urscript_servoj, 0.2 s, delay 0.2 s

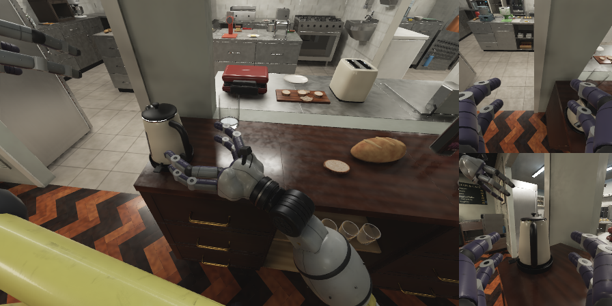R joints 27 7 -50 124 -151 38 -87, 546 264 1052, 39 92 6, 92 -39 0, 173, tips 29 -99 235, 29 99 235, -29 99 235, -29 -99 235. L joints 74 116 -37 133 -90 65 -52, 510 706 1283, 83 14 -54, 17 -99 0, 170, tips 29 98 234, 29 -97 235, -29 -97 235, -29 98 234. Torso joints 569. Camera 149 26 1440, 70 23 -68, 31 -95 0
servoj([0.4646, 0.1183, -0.8799, 2.1652, -2.6294, 0.6674, -1.5125]) # right
rq_move(36) # right
set_thumb([0.029, -0.099, 0.235]) # right
set_index([0.029, 0.099, 0.235]) # right
set_middle([-0.029, 0.099, 0.235]) # right
set_ring([-0.029, -0.099, 0.235]) # right
servoj([1.2993, 2.0173, -0.6484, 2.3150, -1.5785, 1.1380, -0.9120]) # left
rq_move(41) # left
set_thumb([0.029, 0.098, 0.234]) # left
set_index([0.029, -0.097, 0.235]) # left
set_middle([-0.029, -0.097, 0.235]) # left
set_ring([-0.029, 0.098, 0.234]) # left
set_torso([0.569])

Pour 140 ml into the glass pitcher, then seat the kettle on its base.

servoj([0.4727, 0.1644, -0.8572, 2.2330, -2.5945, 0.6937, -1.4980]) # right
set_thumb([0.029, -0.100, 0.235]) # right
servoj([1.2950, 2.0151, -0.6431, 2.3147, -1.5809, 1.1448, -0.9083]) # left
rq_move(40) # left
set_index([0.029, -0.098, 0.235]) # left
set_middle([-0.029, -0.098, 0.235]) # left
set_ring([-0.029, 0.098, 0.235]) # left
